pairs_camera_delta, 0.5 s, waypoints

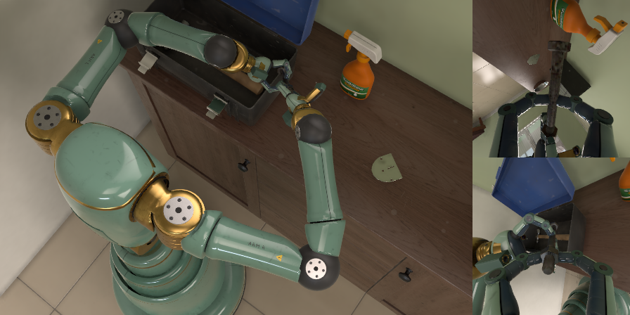R 111 -148 1192, -20 -57 80, 73 45 51, 12, tips 0 -13 84, 0 10 84. L 113 -165 1224, 84 30 45, 49 -77 -41, 3, tips 0 9 84, 0 -5 84. Camera 1337, -6 -36 -93

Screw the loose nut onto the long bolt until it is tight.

R: position x=+0 y=+0 z=+0 rotation rx=-5.7 ry=-15.8 rz=+21.8 grip=+5 thumb thumb_x=+0 thumb_y=-3 thumb_z=+0 index index_x=+0 index_y=+3 index_z=+1 | L: position x=+0 y=+0 z=+0 grip=-3 thumb thumb_x=+0 thumb_y=-14 thumb_z=-11 index index_x=+0 index_y=+21 index_z=-21
